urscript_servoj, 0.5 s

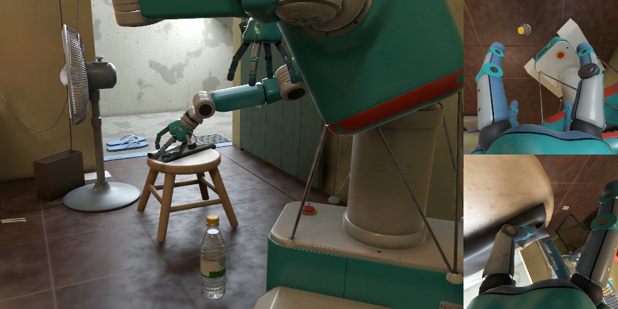R joints 54 42 -33 73 30 -41 27, 704 -307 271, 66 10 -75, 74 13 66, 25, tips 0 -19 123, 96 0 108, 0 20 123, -96 0 108. L joints 115 20 -64 126 -86 101 41, 290 -12 562, 0 0 -100, 0 -100 0, 126, tips 0 73 123, 73 0 123, 0 -73 123, -73 0 123. Torso joints 6. Camera 29 930 670, 32 -91 -28, -94 -33 1
servoj([0.9510, 0.7379, -0.5773, 1.2805, 0.5185, -0.7158, 0.4692]) # right
rq_move(204) # right
set_thumb([0.000, -0.019, 0.123]) # right
set_index([0.096, 0.000, 0.108]) # right
set_middle([0.000, 0.020, 0.123]) # right
set_ring([-0.096, 0.000, 0.108]) # right
servoj([2.0153, 0.3455, -1.1105, 2.2051, -1.4947, 1.7547, 0.7204]) # left
rq_move(0) # left
set_thumb([0.000, 0.073, 0.123]) # left
set_index([0.073, 0.000, 0.123]) # left
set_middle([0.000, -0.073, 0.123]) # left
set_ring([-0.073, 0.000, 0.123]) # left
set_torso([0.006])

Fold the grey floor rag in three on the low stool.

servoj([1.1307, 0.8242, -0.6964, 1.1979, 0.8504, -1.0210, 0.1401]) # right
rq_move(236) # right
set_thumb([0.000, -0.013, 0.122]) # right
set_index([0.096, 0.000, 0.109]) # right
set_middle([0.000, 0.012, 0.121]) # right
set_ring([-0.095, 0.000, 0.108]) # right
